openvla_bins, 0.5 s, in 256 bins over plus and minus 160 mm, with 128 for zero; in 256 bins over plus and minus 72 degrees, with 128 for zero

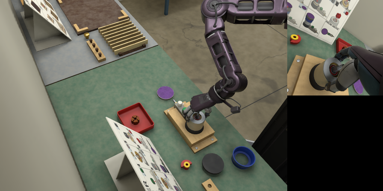R 199 83 915, 0 63 78, -100 6 -4, 55, tips 7 5 104, 20 73 105, 6 73 105, -8 36 47, -18 35 43. Base. Camera 861, 0 -63 -78

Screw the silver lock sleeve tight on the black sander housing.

128 128 128 128 128 128 254 127 109 128 129 142 128 128 144 129 128 128 131 128 127 130 128 128 128
